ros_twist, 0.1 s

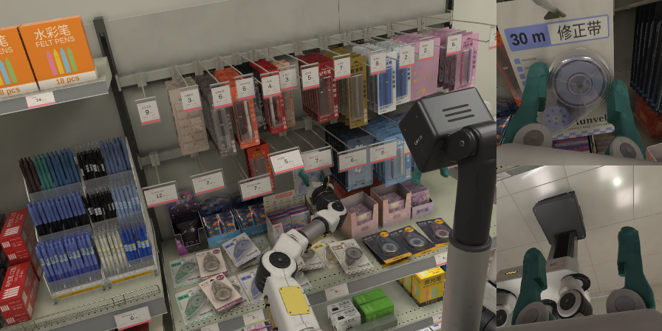R 418 -293 355, 0 0 -100, 0 -100 0, 72. L 718 -79 271, 98 -8 20, 0 -93 -37, 58. Camera -460 372 963, 88 -18 -45, -27 -95 -13

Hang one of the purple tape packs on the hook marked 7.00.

right_twist: {linear: {x: 0.000, y: 0.000, z: 0.000}, angular: {x: 0.00, y: 0.00, z: 0.00}}
right_gripper: {position: 0.072}
left_twist: {linear: {x: 0.010, y: 0.000, z: 0.002}, angular: {x: 0.00, y: 0.00, z: 0.00}}
left_gripper: {position: 0.040}
